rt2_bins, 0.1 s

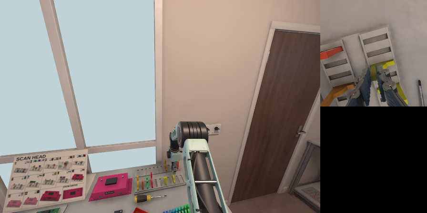R 608 -100 85, 0 0 -100, -100 0 0, 13. Base. Camera 12 117 757, 94 -18 -28, -19 -98 0

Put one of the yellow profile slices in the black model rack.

0 128 128 132 128 128 128 239 128 128 128
